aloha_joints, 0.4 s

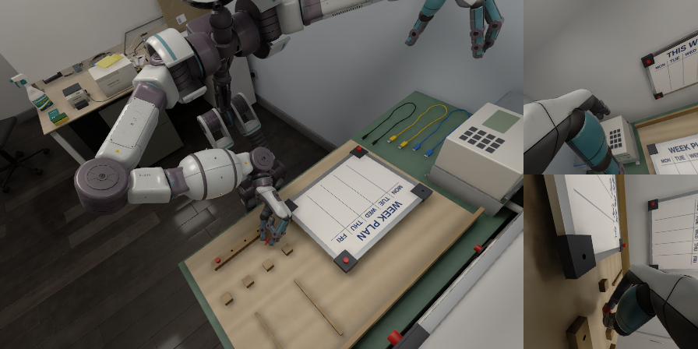R joints 113 50 -122 132 15 -96 61, 600 -270 59, 22 -71 -67, 95 30 0, 2, tips 22 43 153, 24 74 155, 9 56 79. L joints 126 49 -66 104 70 -105 62, 720 244 520, 0 0 -100, -97 -26 0, 119, tips 22 14 152, 30 -130 154, 6 -130 154. Torso joints 471. Base. Camera 1022 -424 891, -59 27 -76, 59 79 -18
[2.193, 0.860, -1.152, 1.823, 1.223, -1.837, 1.078, 1.00, 0.022, 0.014, 0.152, 0.030, -0.130, 0.154, 0.006, -0.130, 0.154, 1.971, 0.876, -2.125, 2.308, 0.270, -1.682, 1.066, 0.01, 0.022, 0.043, 0.153, 0.024, 0.074, 0.155, 0.009, 0.056, 0.079, 0.471, 0.000, 0.000, 0.000]

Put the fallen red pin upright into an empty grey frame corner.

[2.193, 0.859, -1.152, 1.823, 1.223, -1.837, 1.078, 1.00, 0.022, 0.014, 0.152, 0.030, -0.130, 0.154, 0.006, -0.130, 0.154, 1.987, 0.887, -2.108, 2.321, 0.291, -1.688, 1.047, 0.00, 0.023, 0.050, 0.151, 0.024, 0.068, 0.153, 0.009, 0.056, 0.081, 0.471, 0.000, 0.000, 0.000]
